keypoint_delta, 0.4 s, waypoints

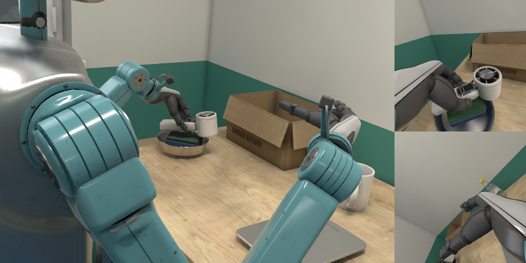R 225 246 835, -39 -12 91, 91 10 40, 96, tips 15 -12 123, 21 106 124, 4 106 125. L -1 457 1308, 56 82 -7, -21 5 -98, 31, tips 15 -22 124, 20 -67 125, 4 -68 125. Camera 542, 2 34 94, 100 -7 0

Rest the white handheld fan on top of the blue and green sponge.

R500500500 L499516500502499495504498504t500501500i500499500m500499500
